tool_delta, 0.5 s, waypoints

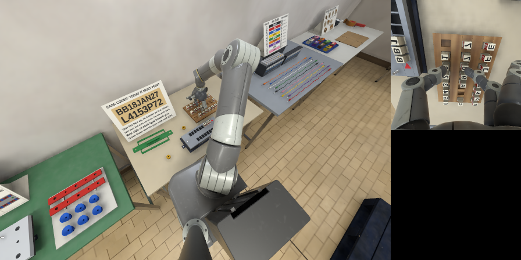R 32 777 706, -1 100 0, -60 0 80, 39, tips 0 -33 176, 30 122 160, 0 30 178, -30 125 157. Base. Camera 872, 0 85 53, 100 0 0

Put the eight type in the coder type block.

R486530526499499500501t500500500i500503497m500500500r500499500
